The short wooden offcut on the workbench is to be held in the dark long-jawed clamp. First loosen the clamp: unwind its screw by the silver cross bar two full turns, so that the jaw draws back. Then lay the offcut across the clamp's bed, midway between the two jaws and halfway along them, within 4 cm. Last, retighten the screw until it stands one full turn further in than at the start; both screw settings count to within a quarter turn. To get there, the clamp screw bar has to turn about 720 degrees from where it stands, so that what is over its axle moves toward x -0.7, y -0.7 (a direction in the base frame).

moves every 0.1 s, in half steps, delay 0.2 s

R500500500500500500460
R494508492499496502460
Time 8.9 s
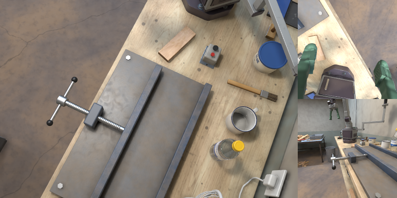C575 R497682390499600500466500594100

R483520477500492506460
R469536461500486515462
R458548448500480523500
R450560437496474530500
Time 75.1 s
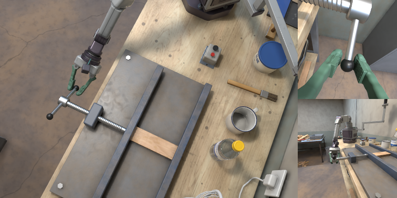C575 R451764324453553429415493552027

R500500500500500500530
R504494507
R510484517
R516470527
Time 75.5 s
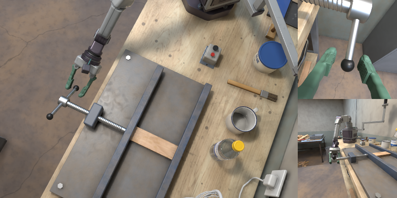C575 R451764324453553429415493552048

R522460535
R523448537
R523436537
R519432530
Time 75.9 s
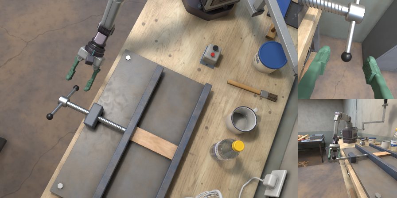C575 R455757330452553430415493552059

R515438522
R511450515
R506462510
R501478502
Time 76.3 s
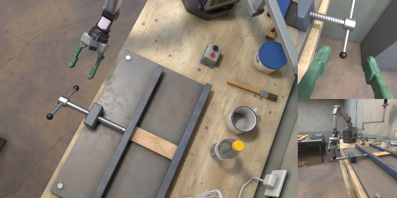C575 R460744336452553430415493552059

R500490500
hold
hold
hold
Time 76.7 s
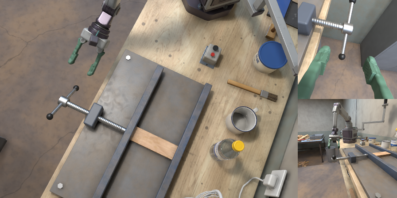C575 R460740337452553430415493552059

hold
hold
hold
hold
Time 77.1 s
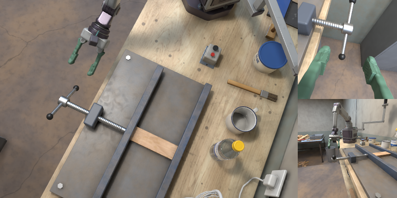C575 R460740337453553430415493552059

hold
hold
hold
hold
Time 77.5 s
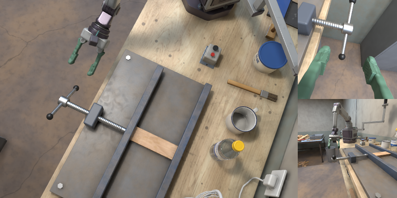C575 R460740337453553430415493552059

done
